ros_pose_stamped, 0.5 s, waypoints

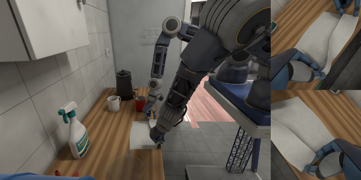R 639 -61 27, -38 15 -91, 91 21 -35, 8, tips 13 25 104, 13 53 106, 5 37 62, -8 33 55. L 599 126 47, -38 -15 -91, -91 21 35, 0, tips 12 -33 106, 14 -44 106, 5 -37 56, -8 -35 50. Camera 661 604 531, 9 -90 -42, -100 -8 -5
right_pose: {position: {x: 0.6392, y: -0.0608, z: 0.0271}, orientation: {x: -0.624, y: -0.752, z: 0.065, w: 0.200}}
right_gripper: {position: 0.0075}
right_thumb: {thumb_x: 0.0127, thumb_y: 0.0249, thumb_z: 0.1044}
right_index: {index_x: 0.0126, index_y: 0.0534, index_z: 0.1056}
right_middle: {middle_x: 0.0052, middle_y: 0.0366, middle_z: 0.0625}
right_ring: {ring_x: -0.0081, ring_y: 0.0334, ring_z: 0.0552}
left_pose: {position: {x: 0.5991, y: 0.1257, z: 0.0470}, orientation: {x: 0.626, y: -0.751, z: -0.066, w: 0.199}}
left_gripper: {position: 0.0000}
left_thumb: {thumb_x: 0.0119, thumb_y: -0.0330, thumb_z: 0.1057}
left_index: {index_x: 0.0137, index_y: -0.0444, index_z: 0.1058}
left_middle: {middle_x: 0.0053, middle_y: -0.0370, middle_z: 0.0561}
left_ring: {ring_x: -0.0082, ring_y: -0.0351, ring_z: 0.0497}

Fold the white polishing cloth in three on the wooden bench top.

right_gripper: {position: 0.0079}
right_thumb: {thumb_x: 0.0131, thumb_y: 0.0246, thumb_z: 0.1046}
right_index: {index_x: 0.0125, index_y: 0.0532, index_z: 0.1056}
right_middle: {middle_x: 0.0051, middle_y: 0.0366, middle_z: 0.0626}
right_ring: {ring_x: -0.0081, ring_y: 0.0334, ring_z: 0.0550}
left_pose: {position: {x: 0.6288, y: 0.1337, z: 0.0360}, orientation: {x: 0.626, y: -0.751, z: -0.066, w: 0.199}}
left_thumb: {thumb_x: 0.0134, thumb_y: -0.0433, thumb_z: 0.1027}
left_index: {index_x: 0.0151, index_y: -0.0356, index_z: 0.1032}
left_middle: {middle_x: 0.0053, middle_y: -0.0369, middle_z: 0.0566}
left_ring: {ring_x: -0.0082, ring_y: -0.0351, ring_z: 0.0501}
